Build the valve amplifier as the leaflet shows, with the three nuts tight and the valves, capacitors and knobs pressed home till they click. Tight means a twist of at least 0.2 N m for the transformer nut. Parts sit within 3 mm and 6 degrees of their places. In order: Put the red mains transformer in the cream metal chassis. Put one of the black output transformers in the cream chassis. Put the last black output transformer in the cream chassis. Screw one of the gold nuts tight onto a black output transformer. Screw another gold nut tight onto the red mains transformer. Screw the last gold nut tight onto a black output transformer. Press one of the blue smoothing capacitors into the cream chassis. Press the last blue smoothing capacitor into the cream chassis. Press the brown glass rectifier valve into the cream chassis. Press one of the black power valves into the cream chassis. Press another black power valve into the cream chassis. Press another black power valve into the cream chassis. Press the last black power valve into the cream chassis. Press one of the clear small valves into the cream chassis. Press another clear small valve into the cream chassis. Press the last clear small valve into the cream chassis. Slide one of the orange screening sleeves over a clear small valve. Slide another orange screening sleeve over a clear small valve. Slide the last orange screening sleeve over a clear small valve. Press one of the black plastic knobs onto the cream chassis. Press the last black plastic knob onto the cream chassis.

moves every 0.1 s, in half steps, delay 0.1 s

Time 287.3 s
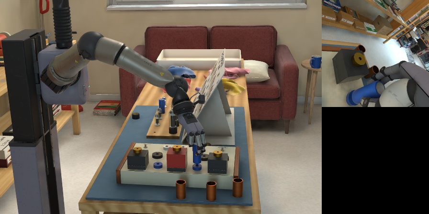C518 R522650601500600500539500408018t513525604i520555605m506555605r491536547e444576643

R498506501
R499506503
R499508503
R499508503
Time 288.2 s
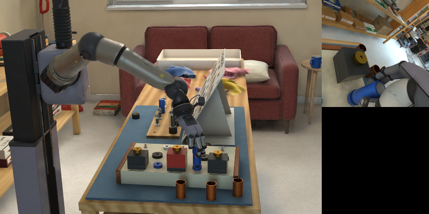C518 R522652601500600499539499408018t513525604i520555605m506555604r491536547e445577643

R497524505i498487496
R497528505t503526489m500487495e504512494
Ri498486495
Rt503525489
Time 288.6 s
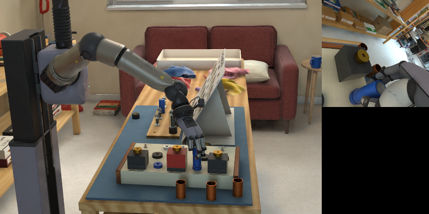C518 R522654601501600499539499408017t514526603i520555605m505555604r491536547e446577643

Rt502524490i498487496
hold
Rt502523491m499487496
hold
R499512504
R499504503t502521491m500488495
Rt502521492i497488496m500489496
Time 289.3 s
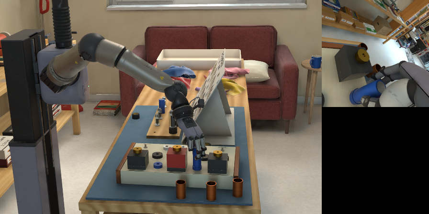C518 R522654601501600499539499408017t514526603i521556605m504555605r491536547e445577643

Rt502520492
R499504503i498488496
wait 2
Rt501516494i498490497m501491497
Rt500506498i499497499m500497499
Rt500499500i500501500m500501500
Rt500498500i500502500m499502500
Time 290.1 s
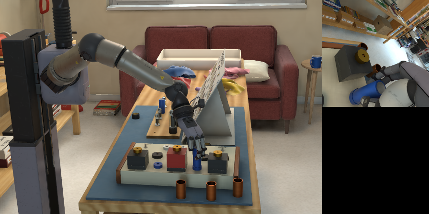C518 R522654601500600499539499408018t513525603i520556605m504555605r491536547e445577643

Rt500497500i500503500m500503500
Rt500496500i500504500m500504500
Rt500493500i500506500m501506500r500499504
R499498503t500494501i500503500m501504500
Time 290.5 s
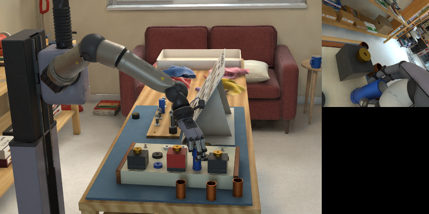C518 R522654601500600500539500408026t513521603i520561605m504560605r491536547e445577643

Rr500499505
Rr500499504
Rt499499500r500499504
R499496503
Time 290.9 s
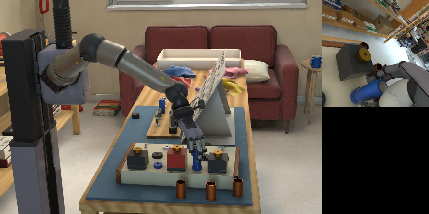C518 R522654601500600500539500408034t513516604i520563605m505563605r492534553e445577643

R499490503
R501466502
R499438504
R498414524500494500500
